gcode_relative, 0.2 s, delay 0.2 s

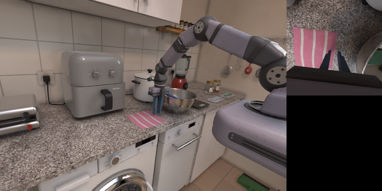R 567 -55 24, 0 -1 -100, -6 -100 1, 27. Camera 2 533 389, 73 -61 -31, -62 -78 7

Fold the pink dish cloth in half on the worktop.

G91 G1 X0.0 Y0.1 Z-3.8
